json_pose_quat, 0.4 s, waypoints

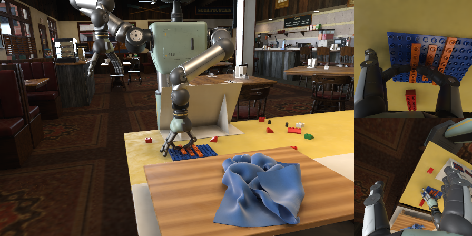R 279 -403 349, 0 0 -100, -49 87 0, 126, tips 0 -75 145, 23 74 147, 0 74 147, -23 74 147. L 522 -108 21, 0 0 -100, 1 100 0, 9, tips 0 16 129, 23 -85 143, 0 -11 131, -23 -78 145. Base. Camera 1552 -350 450, -94 21 -26, 22 97 -3
{"right": {"position": [0.279, -0.403, 0.349], "rotation": [0.001, 0.255, -0.967, -0.002], "gripper": 0.126, "thumb": [0.000, -0.075, 0.145], "index": [0.023, 0.074, 0.147], "middle": [0.000, 0.074, 0.147], "ring": [-0.023, 0.074, 0.147]}, "left": {"position": [0.522, -0.108, 0.021], "rotation": [0.002, 0.006, 1.000, 0.001], "gripper": 0.009, "thumb": [0.000, 0.016, 0.129], "index": [0.023, -0.085, 0.143], "middle": [0.000, -0.011, 0.131], "ring": [-0.023, -0.078, 0.145]}, "base": [0.000, 0.000, 0.000]}

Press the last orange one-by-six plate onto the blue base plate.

{"right": {"rotation": [0.001, 0.255, -0.967, -0.001]}, "left": {"position": [0.524, -0.105, 0.018], "rotation": [0.001, 0.009, 1.000, 0.001], "gripper": 0.000, "thumb": [0.000, 0.010, 0.126], "index": [0.023, -0.090, 0.139], "middle": [0.000, -0.003, 0.126]}}
